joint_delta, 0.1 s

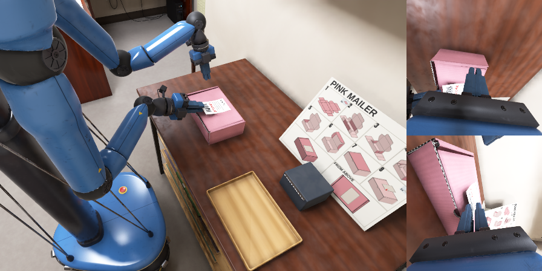R joints -48 -9 103 -62 -54 160, 487 1 105, 94 -3 -34, 34 -1 94, 10. L joints -4 23 94 12 -108 -82, 584 138 133, 14 -21 -97, 99 1 14, 3. Torso joints 676. Base. Camera 172 -641 764, 30 58 -76, 90 -43 3

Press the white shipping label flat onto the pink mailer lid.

R497468582558443434530 L468517474479497524503 B500500500
